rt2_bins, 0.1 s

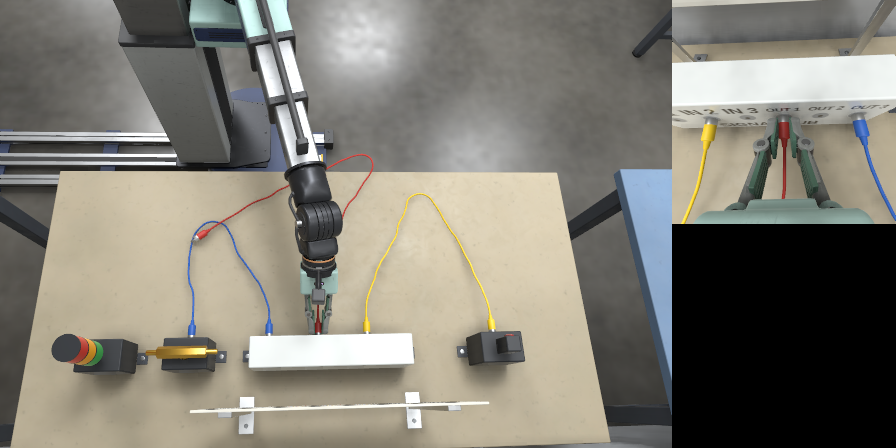R 220 -835 63, 1 -74 -67, -100 -1 0, 14. Camera 190 -983 1073, 7 34 -94, 100 -2 6

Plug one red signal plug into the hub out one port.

0 128 128 128 128 129 128 171
